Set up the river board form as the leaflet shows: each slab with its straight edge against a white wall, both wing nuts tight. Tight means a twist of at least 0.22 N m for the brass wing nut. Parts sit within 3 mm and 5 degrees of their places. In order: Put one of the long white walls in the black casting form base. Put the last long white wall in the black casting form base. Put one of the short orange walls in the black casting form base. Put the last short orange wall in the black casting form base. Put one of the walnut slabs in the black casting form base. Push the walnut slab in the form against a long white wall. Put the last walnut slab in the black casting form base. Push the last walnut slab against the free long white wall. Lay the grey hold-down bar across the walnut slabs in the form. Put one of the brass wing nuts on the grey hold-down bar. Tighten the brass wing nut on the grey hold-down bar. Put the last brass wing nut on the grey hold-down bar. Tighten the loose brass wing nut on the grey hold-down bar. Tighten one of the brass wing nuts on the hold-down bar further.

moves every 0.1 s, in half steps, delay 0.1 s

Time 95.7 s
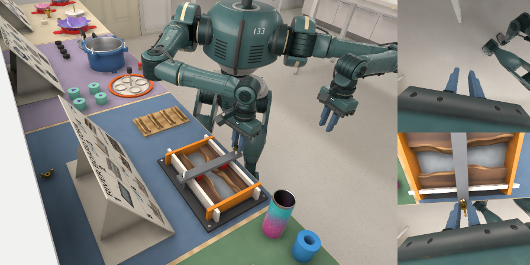C540 R539658420500600500434500575016e471604454 L610643433499600500462499593023e673598474

R501502501
R501504501
R500504500500500500500
R500504500
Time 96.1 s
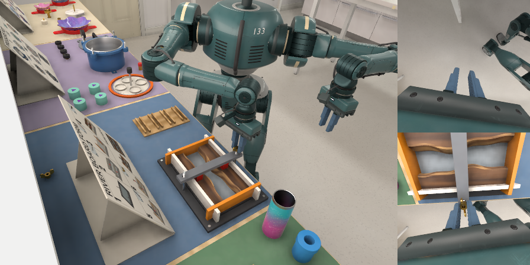C540 R539659420500600500434500575016e471604454 L610643433499600500462499592023e673598474

hold
R500504500
R500504500
R500504500499500501500
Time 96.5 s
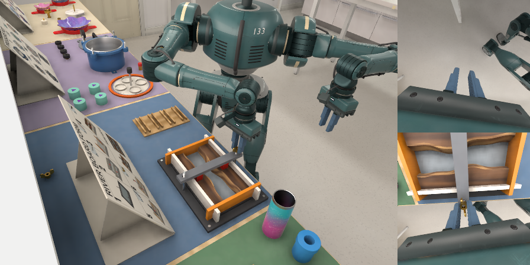C540 R539660420500600500434500575016e471604454 L610643433499600500462499593023e673598474

R500504500
R500504500
R500504500
R500506500
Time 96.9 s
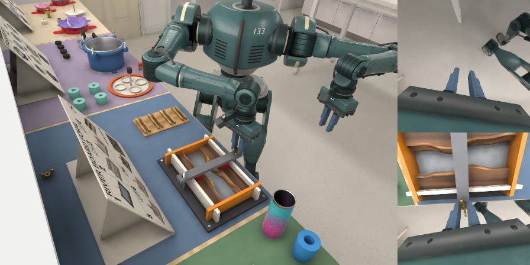C540 R539661420500600499434500575016e472605454 L610643433499600500462499592023e673598474

hold
R500506500
R500508500
hold
R500506500
hold
R500504500
R500500500
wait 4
R500500500500500500515
